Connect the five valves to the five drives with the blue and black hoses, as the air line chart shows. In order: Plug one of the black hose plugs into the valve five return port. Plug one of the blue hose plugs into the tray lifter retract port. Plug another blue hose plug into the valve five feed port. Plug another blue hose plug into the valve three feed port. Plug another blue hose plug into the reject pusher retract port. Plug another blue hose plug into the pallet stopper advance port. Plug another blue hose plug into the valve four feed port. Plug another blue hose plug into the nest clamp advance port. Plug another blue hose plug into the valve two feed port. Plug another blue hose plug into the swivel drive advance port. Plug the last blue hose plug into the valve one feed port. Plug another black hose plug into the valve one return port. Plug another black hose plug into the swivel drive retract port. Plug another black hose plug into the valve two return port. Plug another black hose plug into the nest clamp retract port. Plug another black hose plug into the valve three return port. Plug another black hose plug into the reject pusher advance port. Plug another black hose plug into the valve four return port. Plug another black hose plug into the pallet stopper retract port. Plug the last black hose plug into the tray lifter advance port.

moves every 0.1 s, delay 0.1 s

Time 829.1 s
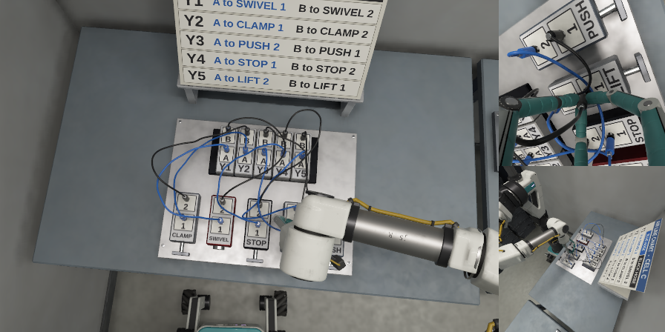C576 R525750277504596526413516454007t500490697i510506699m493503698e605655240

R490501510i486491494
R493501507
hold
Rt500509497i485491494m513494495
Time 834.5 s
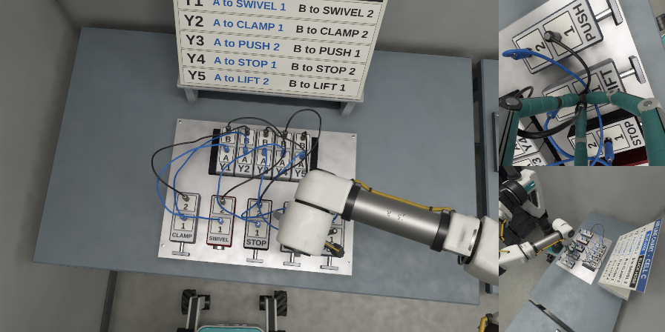C576 R525752277505599513413511452006t500491698i510506699m493503697e603656243

R499500499t500513495i480488491m518491492
R499502500t500511496i482489492m516492493
R499504500t500514495i479487491m519491492
R499505500t500516494i477486489m521489491
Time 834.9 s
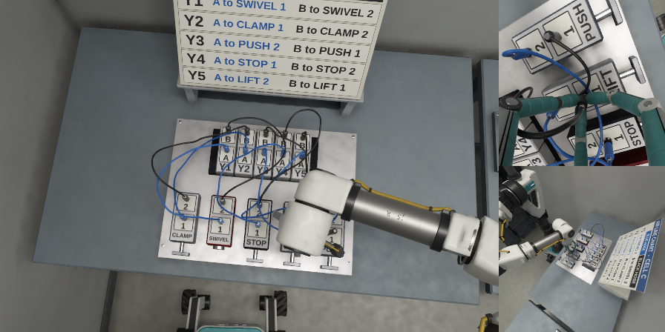C576 R525752277505599513413511452006t500491698i510506699m493502697e603656243

R500505499t500517494i475485489m523489490
hold
hold
hold
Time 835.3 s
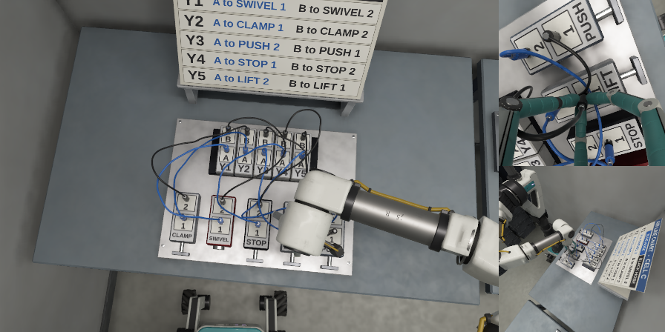C576 R525753277505599513413511452005t500491697i510507699m493502697e603656243

R499504500t500519492i472483486m526487487
R499506500t500520492i471482485m527486487
R499508499
R500509499t500520492
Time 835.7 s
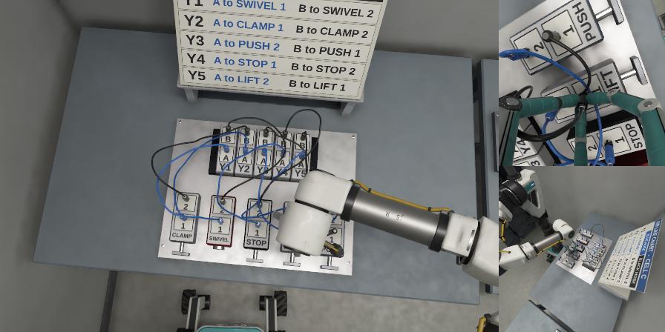C576 R525753277505599513413511452005t500491697i509507699m493502697e602657243

R500509499
hold
hold
R499502500
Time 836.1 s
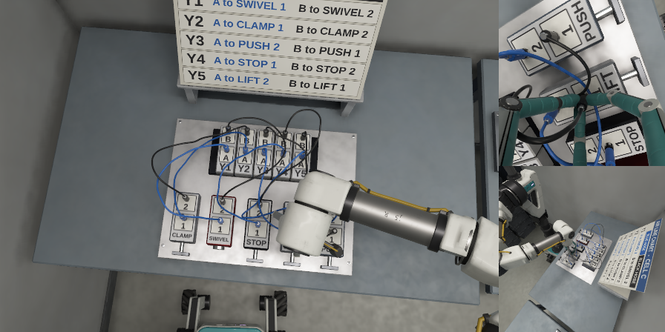C576 R525755277505599513413511452005t500491697i508507698m492501697e602657243

R500499500t500519492i474483487m526489488
R499496499t500518493i475483488m525489489
R499494499
R499494499
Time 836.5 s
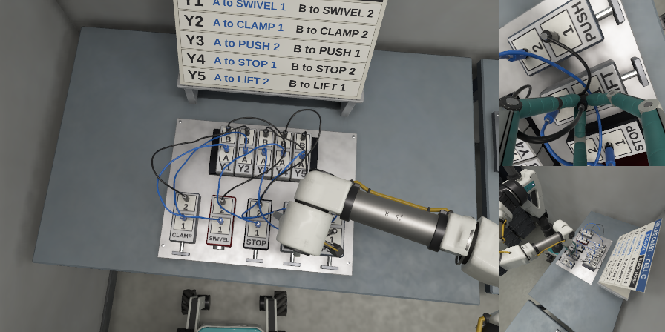C576 R525754277506599512413511452005t500492697i509508698m492501698e603657243

R499494499t500515495i479485490m522490491
Rt500517494i476483488m524489489
hold
Rt500517493i475483488
hold
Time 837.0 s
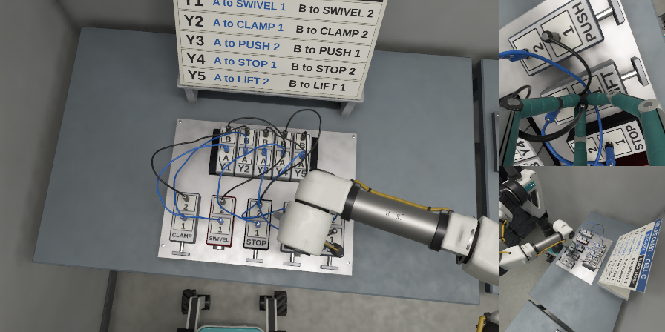C576 R525754277505599512413511452006t500492698i509508699m492502698e603657243

R498496499t500515494i478484489m522490490
R498497499t500507497i488490494m512496495
Rt500495501i501498499m497504500
Rt500490502i507501500m492507501
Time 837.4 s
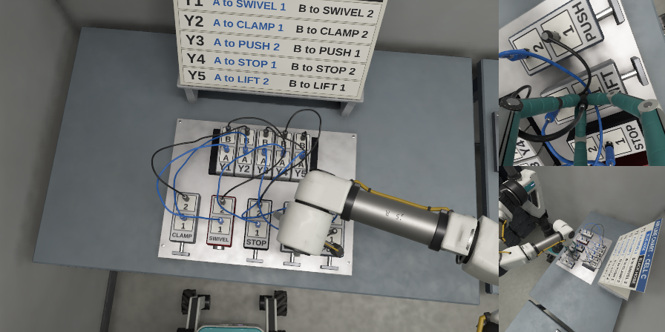C576 R525754277505599512413511452007t500491698i510508699m492502698e603657243

R499494499t500490502i507501500m491508501
R499490499t500494501m494504501
R499484498e503491496
R498478497
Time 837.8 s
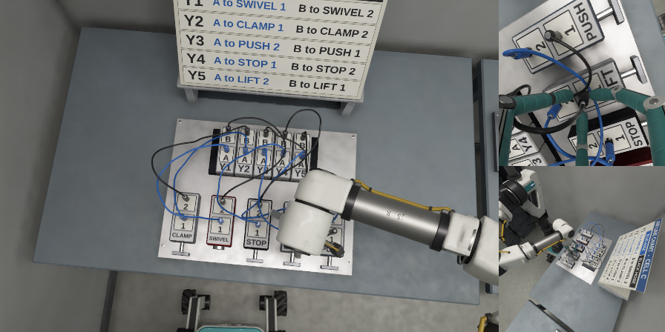C576 R525752277505599513413511452025t500481700i517509699m484510699e603656243

R498471496
R499463494
R500456493
R501453493
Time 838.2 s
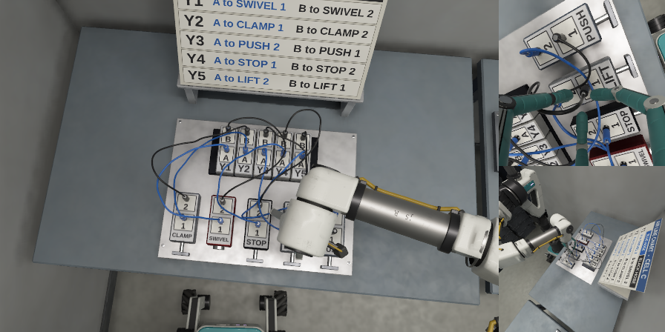C576 R525742276505599513413511452026t500480700i517509699m483510699e604652242

R501452492i500501500m499500500e507479489
R501453491
R501455491t500499500i501501500m499501500
R502460491m499501500
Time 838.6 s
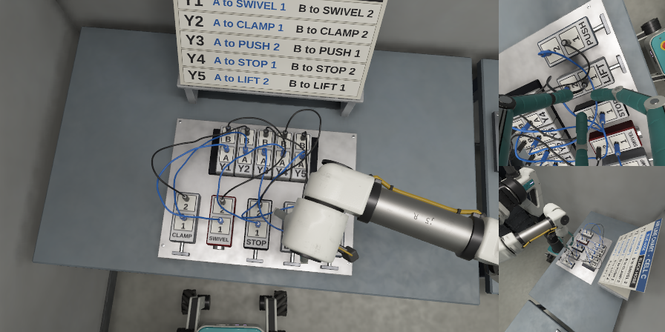C576 R526725273505599513413511452026t500480700i517510699m483510700e606645238

R503466492t500498500i501501500
R502473494
R501481495
hold
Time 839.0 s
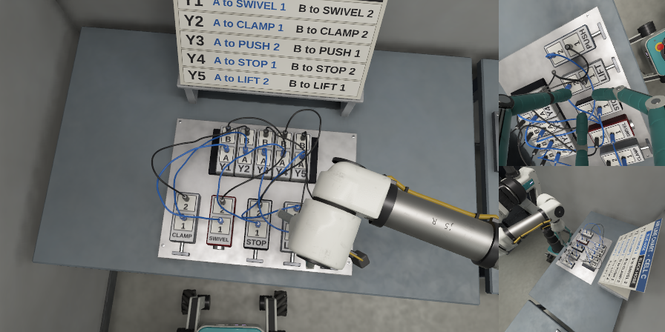C576 R527715271505599513413511452029t500478700i518511700m482511700e607640236

hold
hold
hold
R506497496t500497500i503502500m497502500
R516495493t500498500i502501500m498501500
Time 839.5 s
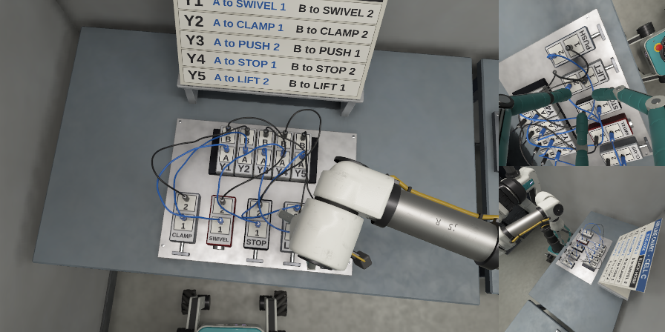C576 R527713271505599513413511452030t500478700i518511700m482511700e607639235

R529492488t500493500i506503500m494504500
R539491485t500498500i502501500m498501500
R545489483t500494500i506503500m494503500
R546488482t500499500i502501500m498501500
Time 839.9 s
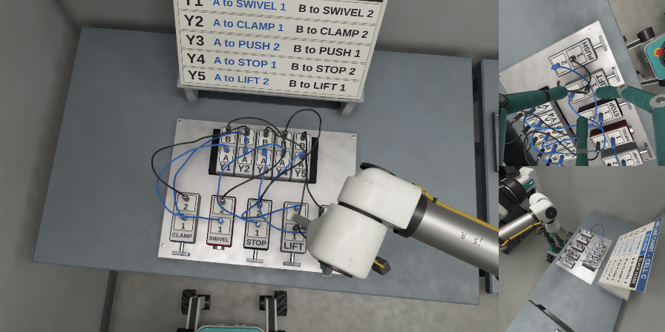C576 R536711268505599513413511452041t500472700i523514700m477514700e614641226

R546489482t500493500i506503500m494503500
R546491482t500498500i502501500m498501500
R548493483t500494500i506503500m494503500
R549494483t500499500i502501500m498501500
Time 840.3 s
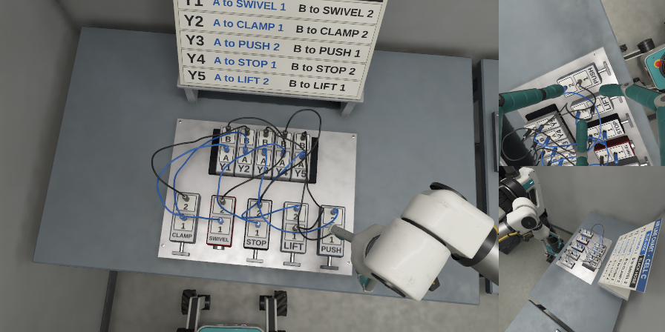C576 R552708262505599513413511452052t500467700i528516700m472516700e623645207

R550496483t500494500i506503500m494503500
R549497484t500498500i502501500m499501500
R546498486t500493500i506503500m494503500
R540498487t500498500i502501500m498501500
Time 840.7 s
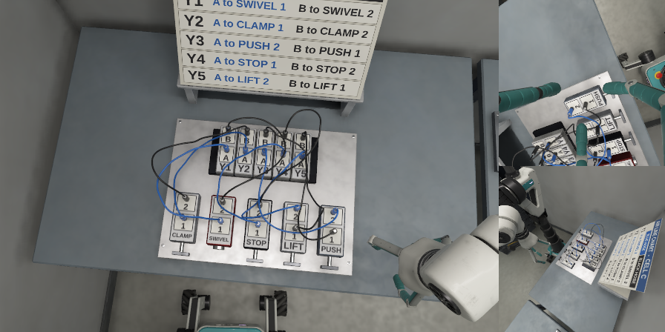C576 R569707257505599513413510452063t500462700i533519700m467519700e628650187

R531498489t500494500i506504500m494504500
R522497492t500490500i509506500m491506500
R512498495t500485500i513508500m487508500
Rt500484500i514508500m486508500
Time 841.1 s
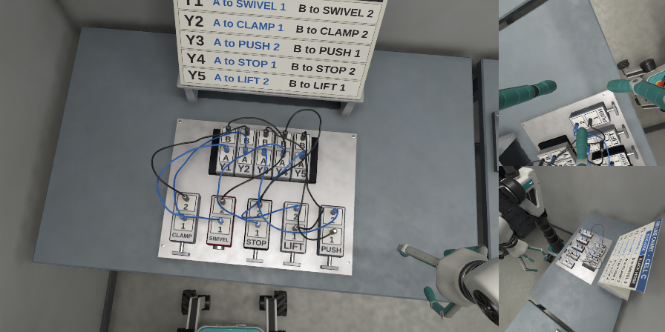C576 R582706253505599513413511452079t500454700i540523700m460523700e628654174

Rt500485500i513508500m487508500
R499498499
Rt500496499
hold
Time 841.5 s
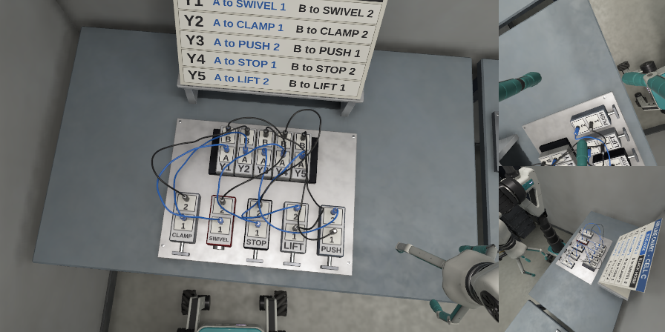C576 R583706253505599513413511452117t500434700i556533700m444533700e628654173

hold
hold
hold
hold
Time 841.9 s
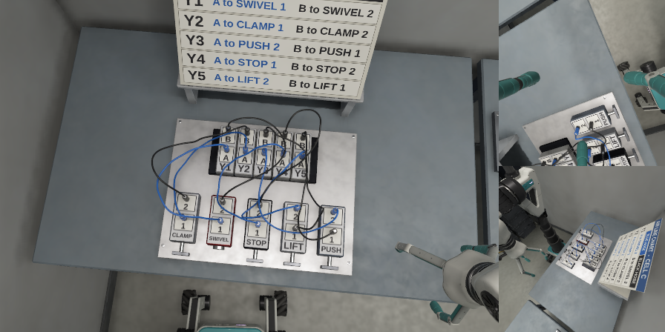C576 R583706253506599513413511452119t500434699i557533700m443533700e628654173

hold
hold
hold
hold
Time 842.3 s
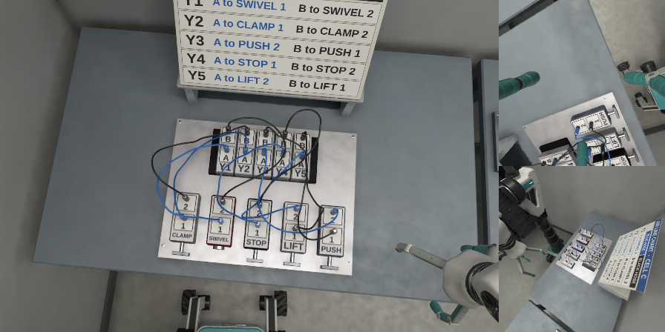C576 R583706253506599513413511452119t500434699i557533700m443533700e628654173

done
